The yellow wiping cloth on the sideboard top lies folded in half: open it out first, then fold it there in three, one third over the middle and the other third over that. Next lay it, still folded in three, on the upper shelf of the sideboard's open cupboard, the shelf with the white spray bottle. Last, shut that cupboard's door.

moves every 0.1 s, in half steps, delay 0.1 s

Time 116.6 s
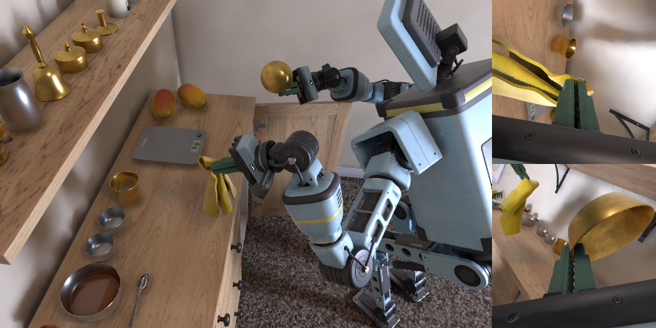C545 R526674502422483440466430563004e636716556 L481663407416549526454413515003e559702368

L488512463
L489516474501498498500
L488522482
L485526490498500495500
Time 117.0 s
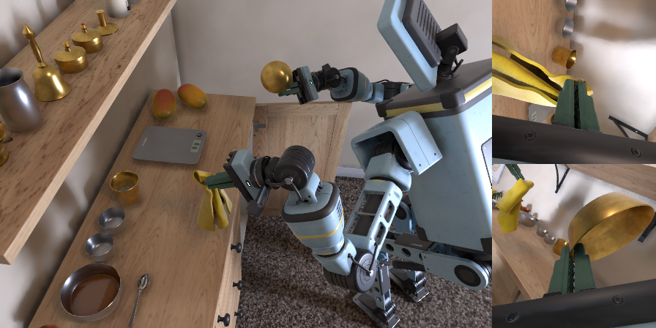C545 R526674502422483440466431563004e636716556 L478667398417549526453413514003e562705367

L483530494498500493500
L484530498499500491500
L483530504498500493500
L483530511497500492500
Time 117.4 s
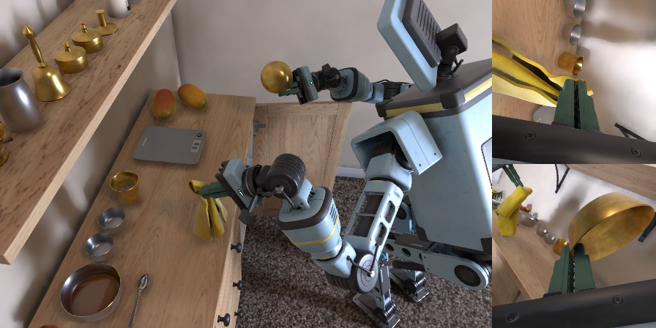C545 R526674502422483440466431563004e636716556 L475673397419554525449416515003e562706367

L481532516497500490500
L479530522497500490500
L478528524497500492500
L476528523498500493500
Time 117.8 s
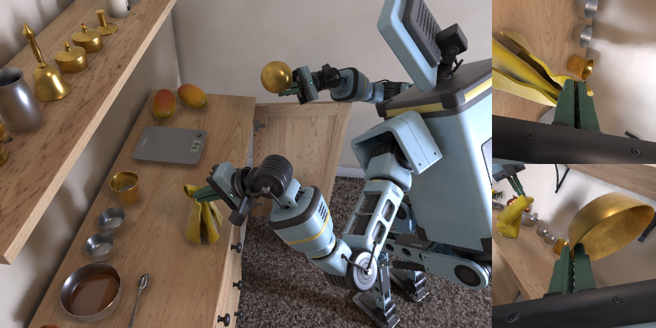C545 R526674502422483440466431563004e636716556 L471679400423558524444419517003e561705368

L477528521499500491500
L478526524497500490500
L478526524497498492500
L481526521497498492500
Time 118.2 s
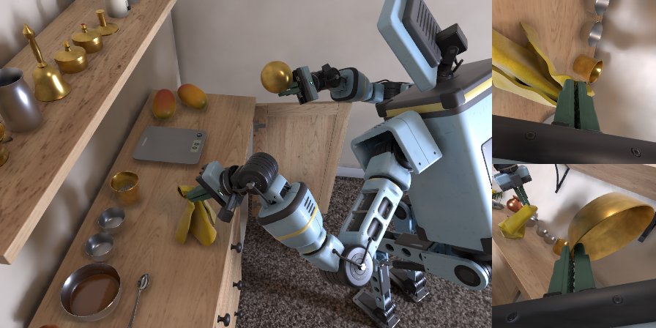C545 R526674502422483440466431563004e636716556 L465686406427564523439423519003e557702369

L482524519498500493500
L483524517498500493500
L483524515498500493500
L484520513497500492500
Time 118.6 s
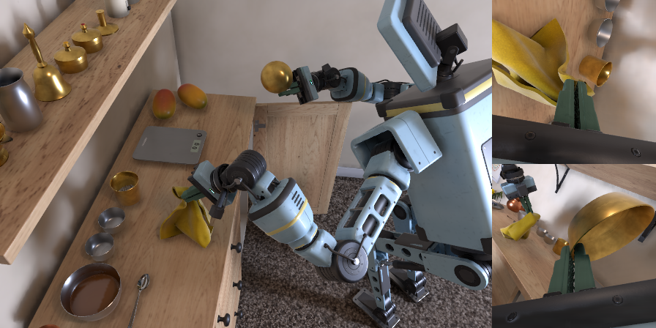C545 R526674502422483440466431563004e636716556 L461691410430568522435427520003e554700371

L485520511497500492500
L486518514498500493500
L486518514498500493500
L489518513498500493500
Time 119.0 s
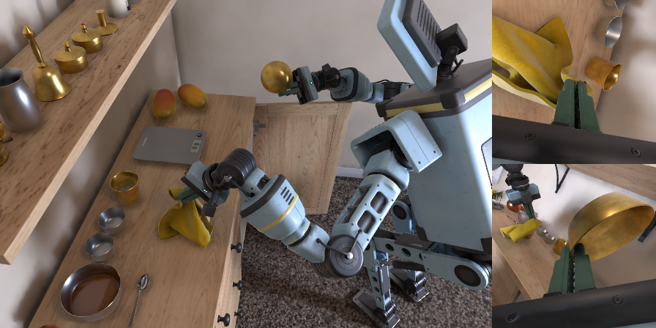C545 R526674502422483440466431563004e636716556 L458695413434572520431431521003e551697372

L489516511498500495500
L493508506
hold
hold
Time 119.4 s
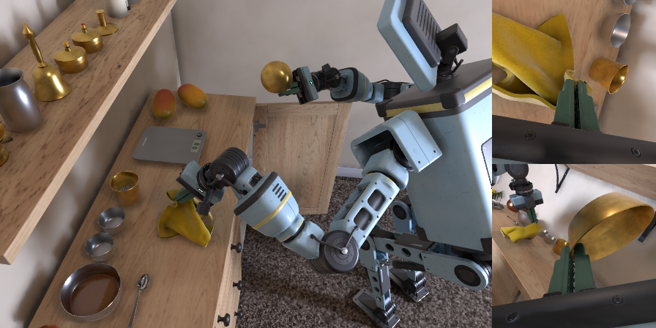C545 R526674502422483440466431563004e636716556 L456698415436574520429433522003e550697373

L500500500
L500500500501500498500
L500502500
L496504505499500497500
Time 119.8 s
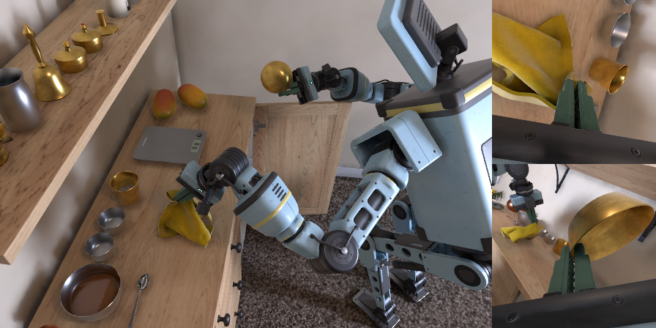C545 R526674502422483440466431563004e636716556 L456698415436574520429433522003e550696373

L493510508498500495500
L489516511498500493500
L488518510498500493500
L485518511497500490500
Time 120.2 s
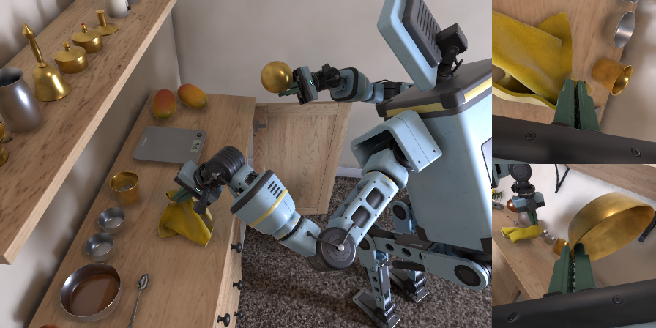C545 R526674502422483440466431563004e636716556 L454701416439577519426436523003e547695375

L483520515496500488500
L483522517496500488500
L485522518496500488500
L485522518495500485500
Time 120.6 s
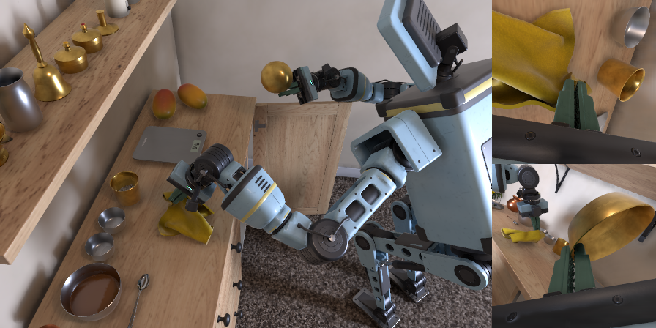C545 R526674502422483440466431563004e636716556 L450705420446582517421443524003e542691378

L485524518495500485500
L487524518495500485500
L487524517496500483500
L487522517496500483500
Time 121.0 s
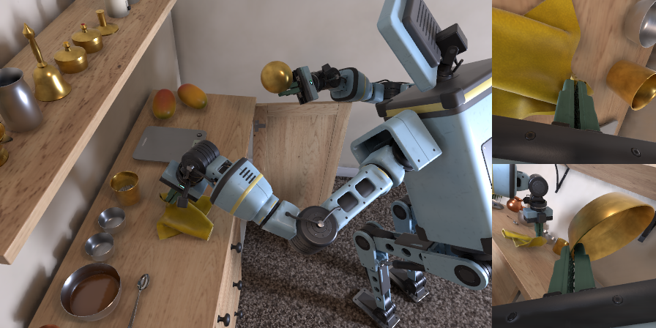C545 R526674502422483440466430563004e636716556 L447710424455588514416453526003e537686384

L490522515495498485500
L492520516495500485500
L492518514495500485500
L493516512495500485500
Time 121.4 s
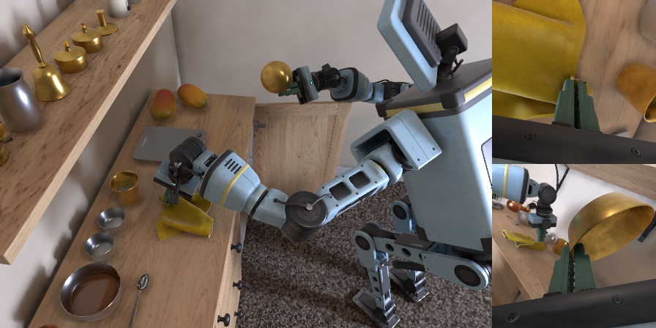C545 R526674502422483440466430563004e636716556 L445715427466593511411464528003e531681391

L494512510496500488500
L496510509497500490500
L497508507497500492500
hold
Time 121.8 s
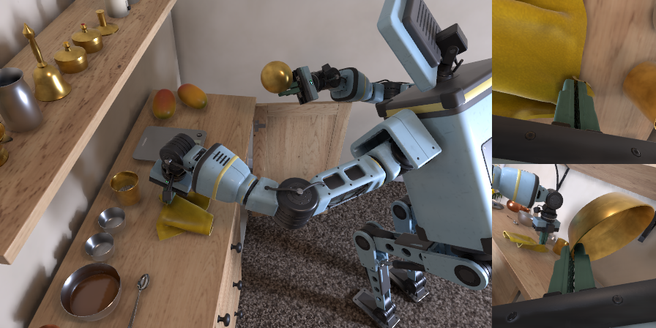C545 R526674502422483440466431563004e636716556 L444718429473596509408472528003e529679395

hold
hold
hold
hold
L500500500500500500537
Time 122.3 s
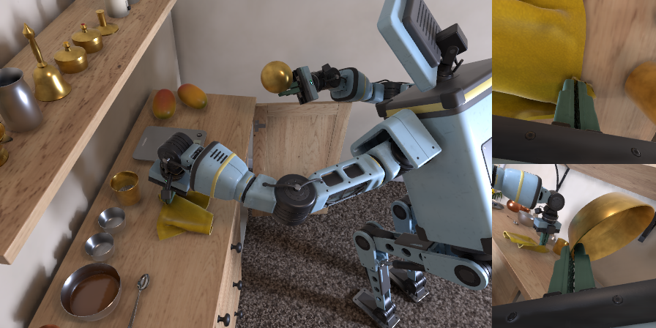C545 R526674502422483440466431563004e636716556 L444718430475597508408474529003e528678397

hold
hold
hold
hold
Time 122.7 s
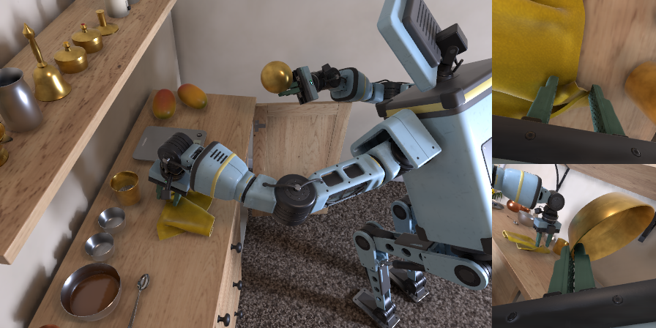C545 R526674502422483440466431563004e636716556 L444718430475596508408474529040e528678397

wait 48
L500498500
L501494498
L501488498
L503484499498500499500
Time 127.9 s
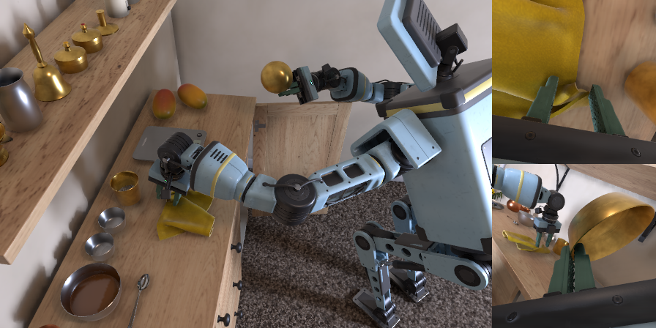C545 R526674502422483440466431563004e636716556 L444717430475597508408474529040e528678397

L504480500
L505474498496498500500
L507470494494498500500
L510464491494498500500
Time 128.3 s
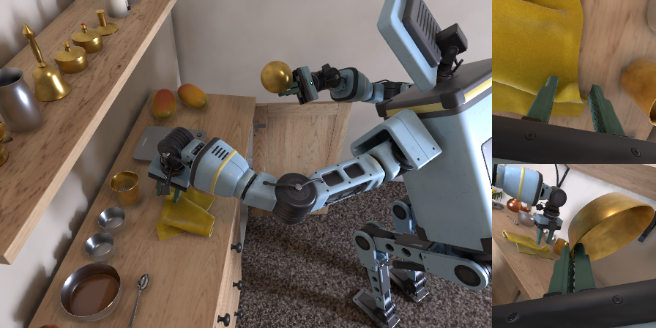C545 R526674502422483440466430563004e636716556 L445712429475597505408475528040e528677397

L518452481488494498500
L526442471482492495500
L528438466477488493500
L530442462474486494500
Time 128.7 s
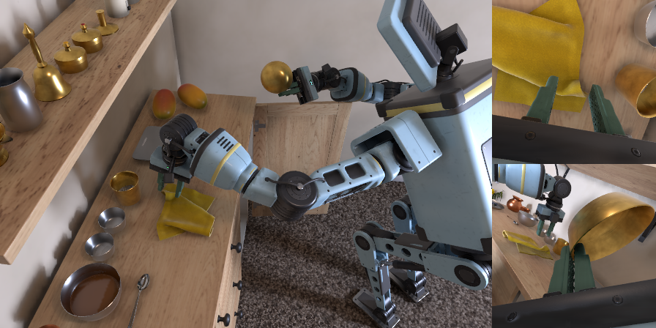C545 R526674502422483440466431563004e636716556 L449701424477597494406479527040e527674398

L527450463478488496500
L522460466482490497500
L518468470483492500500
L515474478485492501500e503488497
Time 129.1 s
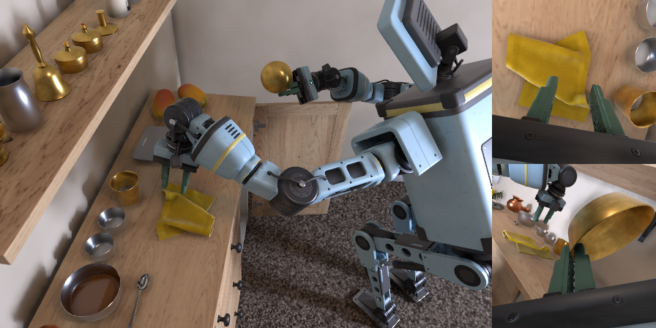C545 R526674502422483440466431563004e636716556 L454691416481596478403485521040e528672398

L511480483487494499500e506480496
L510484485489496500500e507478494
L510488485491496501500e508482490
L508490484493496502500e508486490
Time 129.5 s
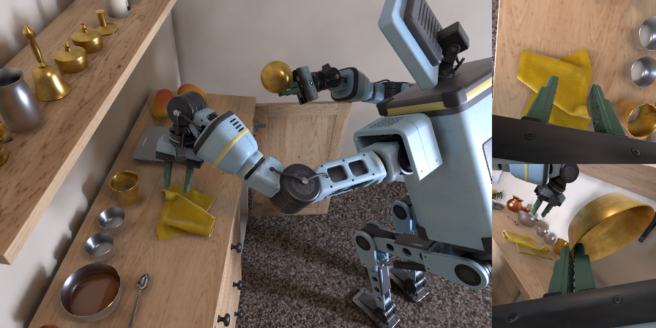C545 R526674502422483440466431563004e636716556 L457687413481593469403487518040e529669397

L505494487496496500500e507490494
L503498493
L501498498498500499500
hold
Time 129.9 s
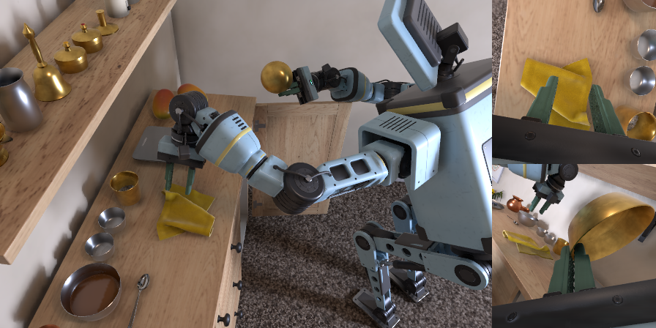C545 R526674502422483440466431563004e636716556 L458686410482592465402487516040e530667396

hold
L499508513503502497540
L500514523508506495540
L500518528509508493540
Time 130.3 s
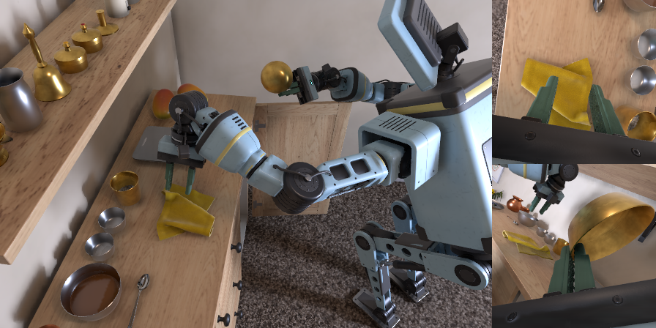C545 R526674502422483440466431563004e636716556 L458687412483593467402488518051e530666396

L502520529510508491540
L500524532512508492527
L501526537514508492500
L500528539514510491500
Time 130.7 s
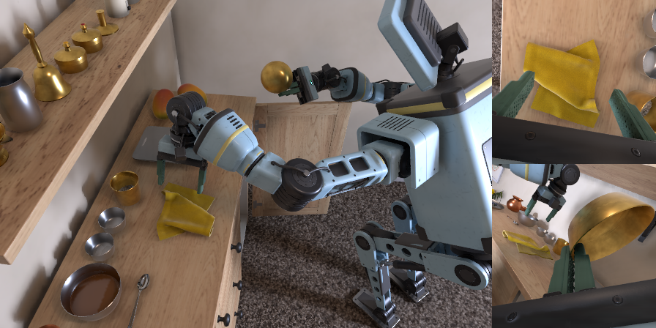C545 R526674502422483440466431563004e636716556 L458691418486596474403492522100e529666398

L500530539512510490500
L500530539512510492500
L503530537514508492500
L503532537514508492500
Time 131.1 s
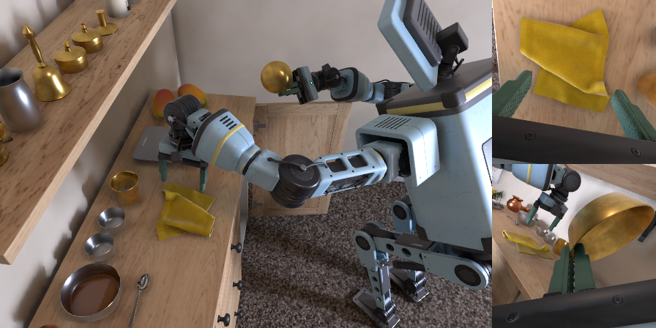C545 R526674502422483440466431563004e636716556 L458698427492599485404497529100e528665400

L501532537511508494500
L500530532511508494500
L502528529510506495500
L501528520508504495500
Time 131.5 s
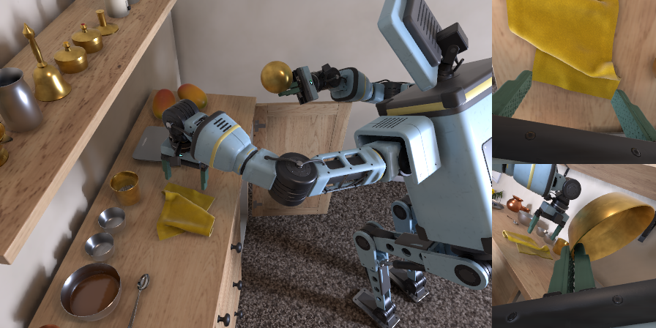C545 R526674502422483440466431563004e636716556 L459705435496600494406499535100e527666402

L501526515508504497500
L500522511505502498500
L501520509505502498500
L502516507
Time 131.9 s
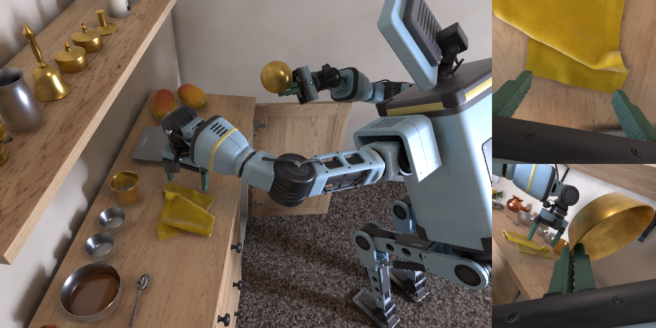C545 R526674502422483440466430563004e636716556 L459710438499600498407499537100e526667402

L501514503503500499500
hold
L500502500
hold
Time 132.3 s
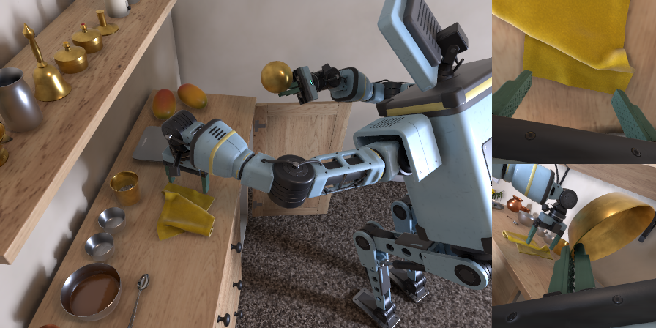C545 R526674502422483440466431563004e636716556 L459712439500600500407500537100e526667402

hold
L499510502
L500520504
L500526504
L500526504500502500500
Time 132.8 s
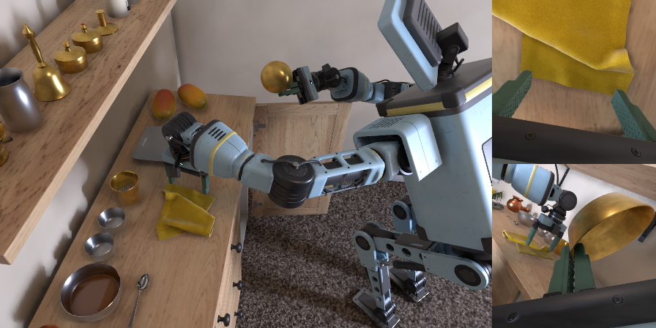C545 R526674502422483440466431563004e636716556 L459715439500600500407500537100e526668402

L501522503
L500520500
L500518500
L499514502
